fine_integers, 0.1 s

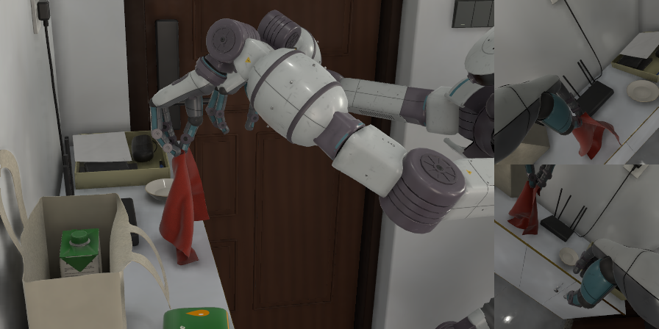R 756 -219 1122, -1 0 -100, 99 10 -1, 43, tips 21 25 153, 30 88 155, 6 88 155. L 928 66 1180, 0 0 -100, -96 26 0, 0, tips 20 -47 153, 29 -64 155, 4 -58 153. Camera 1044 1404 1679, -18 -91 -37, -98 19 1
75571,-21877,112205,-21033,-23296,97,4326,2150,2459,15342,2968,8806,15488,591,8842,15460,92792,6570,118022,-19064,24937,-56,0,2031,-4737,15250,2940,-6412,15472,403,-5795,15283

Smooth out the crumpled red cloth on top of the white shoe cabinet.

77161,-20260,112210,-20742,-23590,-18,3291,2149,2911,15342,2968,8442,15487,591,8542,15459,90500,7123,120252,-20803,23478,98,0,2502,-7912,13814,2882,-4158,14383,653,-4980,14814
